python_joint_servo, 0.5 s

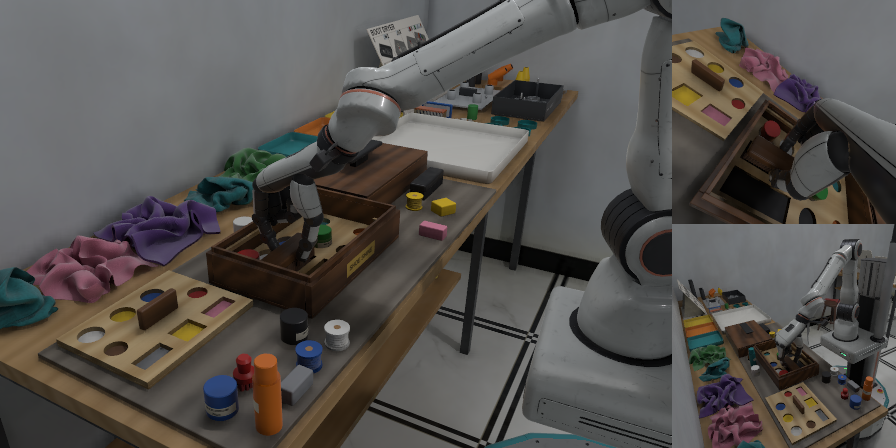R joints -19 1 119 -39 33 38, 592 150 66, 0 0 -100, 100 -8 0, 18, tips 21 40 176, 22 94 178, 9 64 89, -14 61 79, -31 59 72. Torso joints 355. Camera 150 904 536, 38 -81 -44, -90 -43 1
arm.servo_j([-0.336, 0.016, 2.079, -0.679, 0.580, 0.667])
arm.gripper.move(0.018)
arm.move_thumb(0.021, 0.040, 0.176)
arm.move_index(0.022, 0.094, 0.178)
arm.move_middle(0.009, 0.064, 0.089)
arm.move_ring(-0.014, 0.061, 0.079)
arm.move_little(-0.031, 0.059, 0.072)
torso.move(0.355)

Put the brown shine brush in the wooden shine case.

arm.servo_j([-0.338, 0.022, 2.082, -0.687, 0.570, 0.681])
arm.gripper.move(0.003)
arm.move_thumb(0.023, 0.051, 0.174)
arm.move_index(0.023, 0.084, 0.175)
arm.move_middle(0.009, 0.064, 0.090)
arm.move_little(-0.030, 0.059, 0.073)
